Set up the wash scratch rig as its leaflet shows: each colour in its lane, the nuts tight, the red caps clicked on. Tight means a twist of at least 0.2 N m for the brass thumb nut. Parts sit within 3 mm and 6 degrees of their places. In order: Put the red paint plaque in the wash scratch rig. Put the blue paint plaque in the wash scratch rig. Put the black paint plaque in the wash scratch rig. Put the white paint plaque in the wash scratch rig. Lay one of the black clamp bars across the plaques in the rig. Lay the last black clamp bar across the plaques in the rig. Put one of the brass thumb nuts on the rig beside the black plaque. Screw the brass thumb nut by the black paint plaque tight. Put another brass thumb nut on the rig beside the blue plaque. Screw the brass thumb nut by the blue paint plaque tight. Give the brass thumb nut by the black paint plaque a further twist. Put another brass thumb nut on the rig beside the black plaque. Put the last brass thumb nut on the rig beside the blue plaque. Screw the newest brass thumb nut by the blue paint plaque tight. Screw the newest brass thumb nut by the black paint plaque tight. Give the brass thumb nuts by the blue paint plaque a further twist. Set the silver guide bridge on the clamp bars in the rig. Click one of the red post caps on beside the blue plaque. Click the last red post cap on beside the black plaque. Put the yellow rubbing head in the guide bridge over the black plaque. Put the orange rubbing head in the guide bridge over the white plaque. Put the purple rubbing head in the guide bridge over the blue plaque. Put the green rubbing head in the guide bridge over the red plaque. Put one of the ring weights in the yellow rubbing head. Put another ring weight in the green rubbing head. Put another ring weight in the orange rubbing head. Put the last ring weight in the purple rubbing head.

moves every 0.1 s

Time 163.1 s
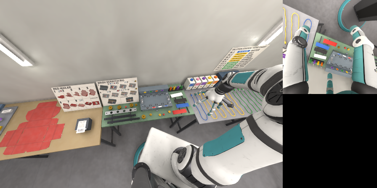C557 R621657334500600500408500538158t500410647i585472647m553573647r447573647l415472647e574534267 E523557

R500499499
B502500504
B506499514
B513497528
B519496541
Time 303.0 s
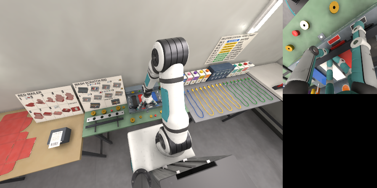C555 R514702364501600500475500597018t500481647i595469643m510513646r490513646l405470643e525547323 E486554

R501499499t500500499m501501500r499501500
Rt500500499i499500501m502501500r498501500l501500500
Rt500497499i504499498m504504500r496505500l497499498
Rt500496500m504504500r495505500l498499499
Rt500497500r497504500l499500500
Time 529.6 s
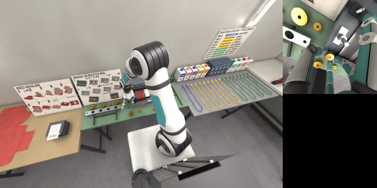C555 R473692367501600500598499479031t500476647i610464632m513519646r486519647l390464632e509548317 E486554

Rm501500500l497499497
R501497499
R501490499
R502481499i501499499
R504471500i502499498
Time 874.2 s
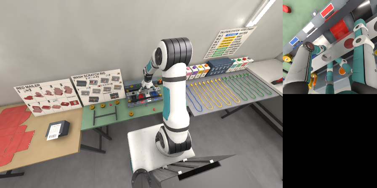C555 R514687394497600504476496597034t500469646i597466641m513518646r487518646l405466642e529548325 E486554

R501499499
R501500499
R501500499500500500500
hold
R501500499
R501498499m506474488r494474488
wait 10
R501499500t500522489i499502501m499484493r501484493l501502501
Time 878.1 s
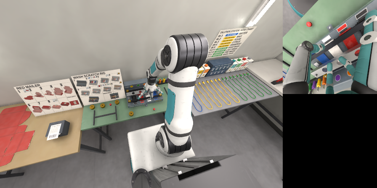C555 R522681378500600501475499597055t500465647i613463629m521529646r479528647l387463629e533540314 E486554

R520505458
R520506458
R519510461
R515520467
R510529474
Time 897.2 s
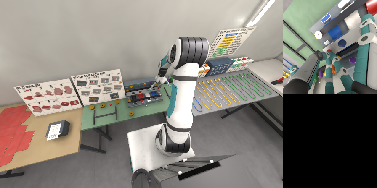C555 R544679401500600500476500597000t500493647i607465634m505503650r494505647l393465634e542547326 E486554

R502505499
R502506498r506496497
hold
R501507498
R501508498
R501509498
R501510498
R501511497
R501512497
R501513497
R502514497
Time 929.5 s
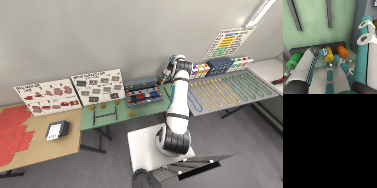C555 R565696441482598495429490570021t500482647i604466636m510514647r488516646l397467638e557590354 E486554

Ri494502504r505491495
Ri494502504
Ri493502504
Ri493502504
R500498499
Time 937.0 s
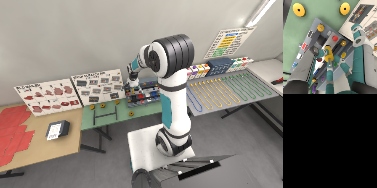C555 R481669384489599507511494599020t500482646i590471645m510513646r488516646l401468640e522540310 E486554

Rt498515492
R501500500t498516491
R501501500501500500500t498516491
R502503500t498516491
R502504500t498516491
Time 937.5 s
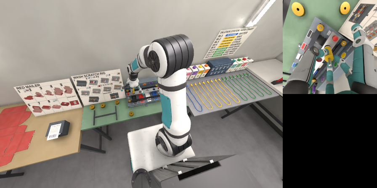C555 R481670384489599508511493599020t500482647i590471645m510513646r488516646l401468640e522540310 E486554

R502504501t498516491
R501503501501500499500t498516491
Rt498516491
R501500499t498516491
R502499499t498516491
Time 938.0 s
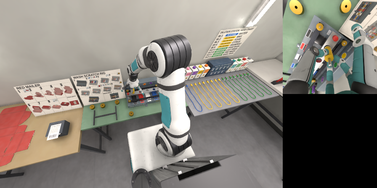C555 R481672385490599509510492599020t500482647i590471645m510513646r488516646l401468640e521541311 E486554

Rt498516491
Rt498516491m495491495
Rt498516491
Rt498516491
Rt498516491
Rt498516491
Rt498516491r509487492
R501499499t498520488i500500499m492488492r511483489
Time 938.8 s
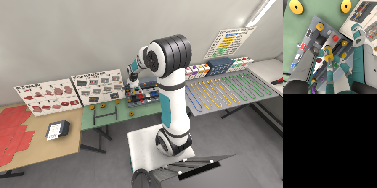C555 R481672385490599509510492599020t500482646i590471645m510513646r488516646l401468640e521541311 E486554

R500499499499500500500t498523485m490486490r512481487
R500500499498500500500t498523485
R501501499t498523485
R501501499t498523485
R501500499t498523485i500500501r513481486
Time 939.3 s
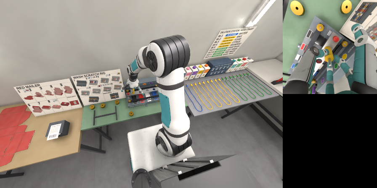C555 R481672384490599507510494599019t500483646i589471644m510513646r488516646l401468640e521541312 E486554

R501500500t498523485
R501501500t498523485
R501501499t498523485
Rt498523485
R502501499t498523485
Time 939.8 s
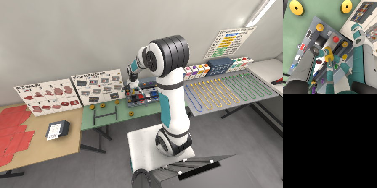C555 R481673385490599507510494599019t500483646i589471645m510513646r489516646l401468640e520542313 E486554

R502502500t498523485
Rt498523485r512480486
R501500500t498523485
Rt498523485
Rt498523485
Rt498523485
Rt498523485
Rt498523485
Rt498523486
Rt498523486
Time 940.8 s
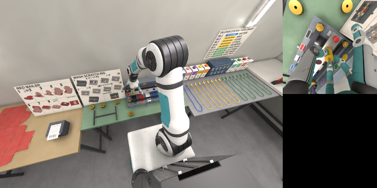C555 R481674385490599507510494599019t500483646i589471645m510513646r489516646l401468640e520542313 E486554

Rt498523486
R501499499t498523486
R501502498t498523485
R502504498t498523485
R502504499t498523485
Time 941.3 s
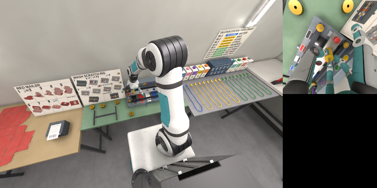C555 R481675384490599507510494599019t500483646i589471645m510513646r489516646l401468640e520542314 E486554

R501504500t498523485
R501504500t498523485
R501504500t498523485m491487491
R501505500t498523485
R501505500t498523485
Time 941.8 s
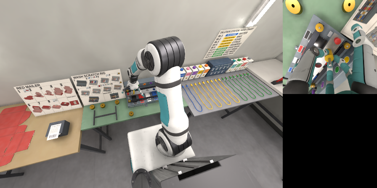C555 R481678385490599507510494599019t500483646i589471645m510513646r489516646l401468640e519544316 E486554

R500504500t498523485
R500504499t498523485
R501504499t498523485r513480486
R501504499t498523485
R501503499t498523485
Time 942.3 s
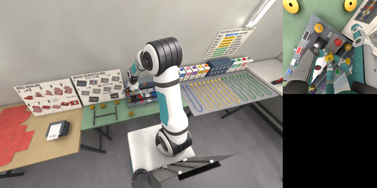C555 R481681385490599507510494599019t500483646i589471645m510513646r489516646l401468640e518545317 E486554

R501502499t498523485
R501501499t498523485
R501501499t498523485
R502501499t498523485
R502501499t498523485
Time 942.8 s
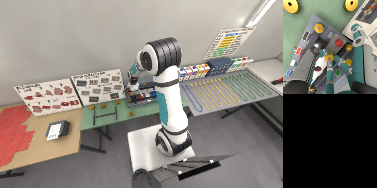C555 R481682385490599507510494599019t500483646i589471645m510513646r489516646l401468640e518545318 E486554

R501501500t498523485
R501501500t498522485r513479485
R501499500t498522486
Rt498522486
Rt498522486
Rt498522486
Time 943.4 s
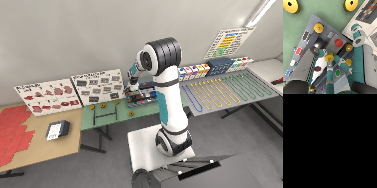C555 R481682385490599507510494599019t500483646i589471645m510513646r489516646l401468640e518546318 E486554

Rt498522486
Rt498522486
Rt499516490m493491494r509485490
Rt500505498m498497499r503495498
Rt500499500m500501500r500501500
hold
Rt500499499m500500499r500500499
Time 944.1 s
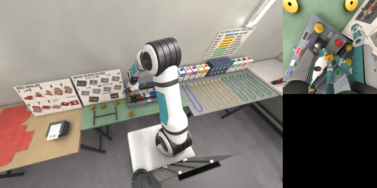C555 R481682385490599507510494599023t500481646i589471645m511515647r488518647l401468640e518545318 E486554

Rm501500499r500500499
Rt500497500m502502499r498502499
Rt500494501i509497495m504505500r497504500l495498496
Rt500493500i513496492l491497493
Rt500493501i513496492r498501501l493498494
Rt500497500i513496491r500499500l495498496
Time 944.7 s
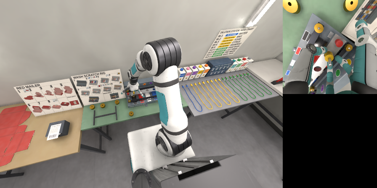C555 R481682385490599507510494599035t500474646i600468639m514519646r485521646l395466636e518546318 E486554

Rt500501500i512496491l495498495
Rt500502500i509497492l493498494
hold
Ri503499497
hold
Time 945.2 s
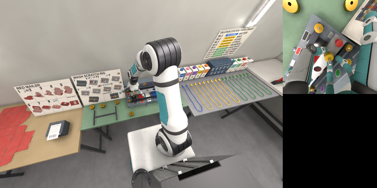C555 R481682385490599507510494599034t500475646i612464629m515520646r485520646l387464629e518546318 E486554

hold
R501491500
R502482500
R503474500
R506469502
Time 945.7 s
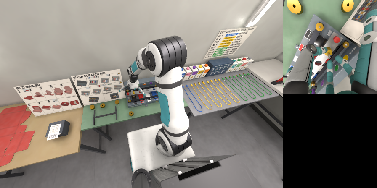C555 R482674385490599507510494599034t500475646i613463629m515520646r485520646l387464629e520543314 E486554

R515469509500501500500
R525473517499502500500
R533483522498504500500
R537493524498505500500
R538499523498506500500
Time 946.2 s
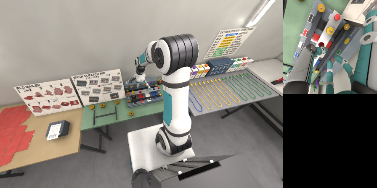C555 R496665396490599506517496599034t500475646i613463629m515520646r485520646l387464629e526541314 E486554

R538500522498507500500
R539500522498507500500
R540500523499506500500
R539500524499506500500
R538500524498506499500
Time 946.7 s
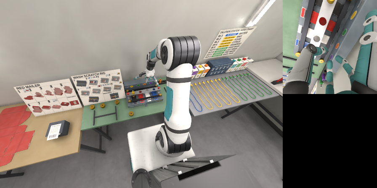C555 R517665409490599503529500596034t500475646i613463629m515520646r485520646l387464629e533545322 E486554

R537499525498507499500
R537498525498507500500
R537499525498506500500
R537501525499506500500
R537502524499506500500
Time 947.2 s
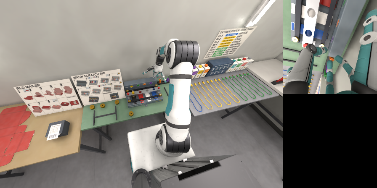C555 R535666422491600500539503592034t500475646i613463629m515520646r485520646l387464629e540553332 E486554

R537501523498507499500
R536502523498507499500
R534507523499506500500
R525519521499504500500
R515530518
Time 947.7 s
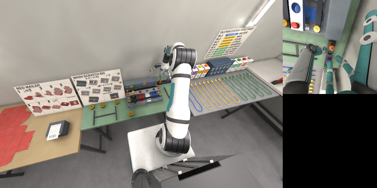C555 R553672436491600497549507587034t500475646i613463629m515520646r485520646l387464629e548566343 E486554

R507531512
R503526507
R501518502
R500512499
R500505498
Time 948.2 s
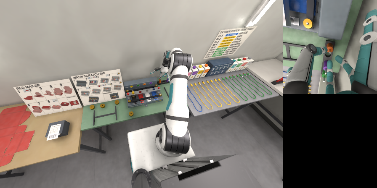C555 R554683438491600497549507587034t500475646i613463629m515520646r485520646l387464629e549575349 E486554

hold
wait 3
R499499499
hold
R499499499
hold
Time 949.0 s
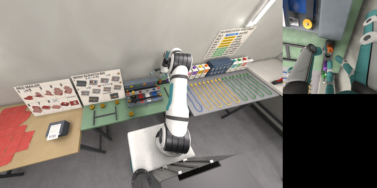C555 R554684438491600498549507587034t500475646i613463629m515520646r485520646l387464629e549575349 E486554

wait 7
R500500499
R501502498
R501503498
R501504499
R500505499
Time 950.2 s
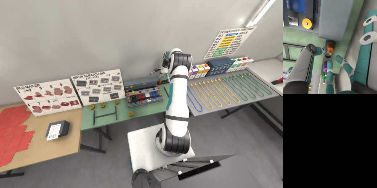C555 R554685438491600498549507587034t500475646i613463629m515520646r485520646l387464629e549576349 E486554

R500505499
R500505499
R500504499
R500504499
R500504499
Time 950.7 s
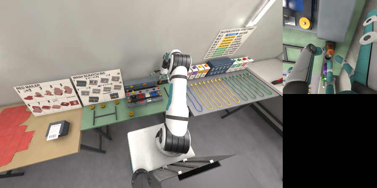C555 R554688438491600497549507587034t500475646i613463629m515520646r485520646l387464629e549577350 E486554

R501505499
R501505499
R500505499
R500505499
R500505499
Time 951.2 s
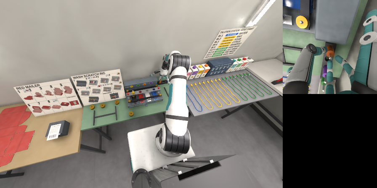C555 R554692438491600498549507587034t500475646i613463629m515520646r485520646l387464629e549579351 E486554

R500504499
R499504499
R499505499
R500505499
R500505499501499500500
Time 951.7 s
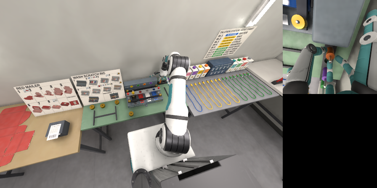C555 R554695438491600497549507587034t500475646i613463629m515520646r485520646l387464629e549581352 E486554

R500504499
R500503499
hold
hold
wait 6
R500498499t500503500m498498500r502498500
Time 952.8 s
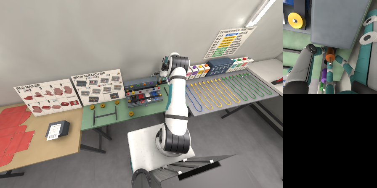C555 R554696438491600498548506587034t500475646i613463629m515520646r485520646l387464629e549581352 E486554

Rt500505500m497497500r503496500
R500498499m497497500
Rt500505500m497496500r503496500
Rt500505500m497496500r503496500
Rt500505500m497496500r503496500
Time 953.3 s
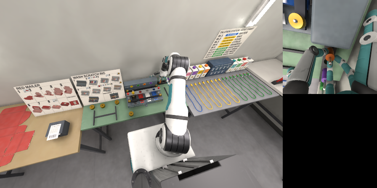C555 R554696438491600498548506587024t500481647i613463629m512516647r488516647l387464629e549581352 E486554

Rt500503498m498498498r502498498
Rt500508494i496501504m495493495r505494495l503500502
Rt500514491i494502505m492489492r507490492l506501505
Rt500515492i494502505r508489493l506502505
Ri494502505l506502505
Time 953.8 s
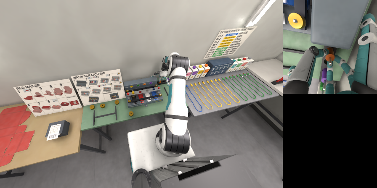C555 R554696438491600498548506587021t500483646i607465634m511515646r489515646l392465634e549581352 E486554

Ri494502505l506502505
R500498499t500513492i494502505l506502505
R500497499i494502504l506502504
R501496499i494502504l506502504
R501494499i494502504
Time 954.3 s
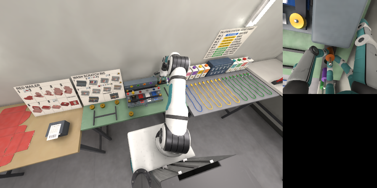C555 R554695438491600498548506587021t500483646i600468640m511515646r489515646l401468640e549581352 E486554

R501493499t500513493i494502504l505502503
R500493499
R500493499
R500493500i499500500l504501502
R500493500
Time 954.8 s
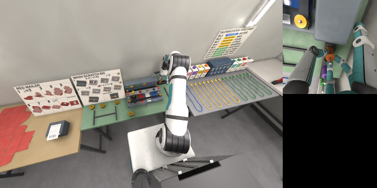C555 R554692438491600498548506587021t500483646i594470644m511515646r489515646l406469643e549579351 E486554

R500493499
R499493499i498501501l503501501
R499493499
R500494500
R500494499i497501501l501500501
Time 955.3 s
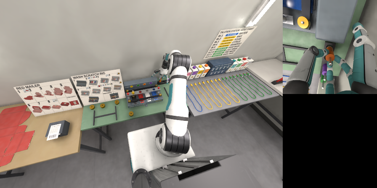C555 R554689439491600498548506587021t500483646i592470644m511515646r489515646l410471645e549578350 E486554

hold
R500497499
hold
hold
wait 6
R500491499
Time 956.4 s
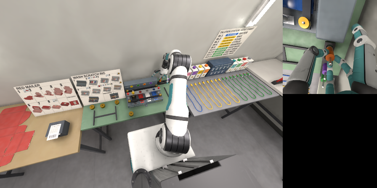C555 R554688438491600498548506587021t500483646i589471645m511515646r489515646l411471645e549577350 E486554

R500481498
R501470498
R500463498
R496458494
R490458486
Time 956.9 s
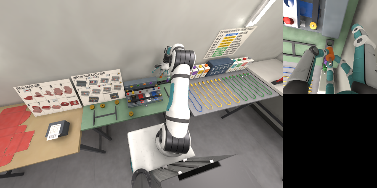C555 R553670437491600499548506587021t500483646i589471645m511515646r489515646l411471645e548569345 E486554

R482466476
R475477469
R470489464
R468498462
R469501462500500500500
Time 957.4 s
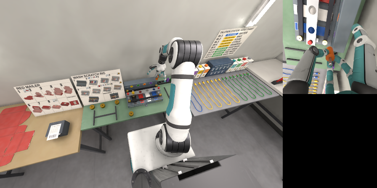C555 R539663419491600499548505587021t500483646i589471645m511515646r489515646l411471645e542553332 E486554

R471500462
R471499463
R471499464500500500500
R471500463
R472503463m492489493l499500499
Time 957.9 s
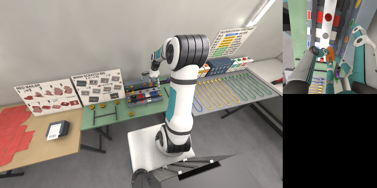C555 R523663399492600500548504587021t500483646i589471645m511515646r489515646l411471645e536542318 E486554

R477509471
R483514481
R491514491l501500500
R497511497
R500506499
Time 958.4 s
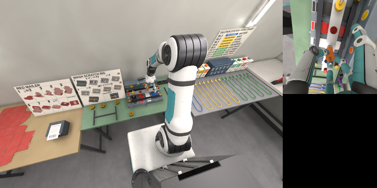C555 R516670392492600499548505587021t500483646i589471645m511515646r489515646l411471645e533541316 E486554

hold
hold
hold
hold
hold
R502499500
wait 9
R500500499501500500500
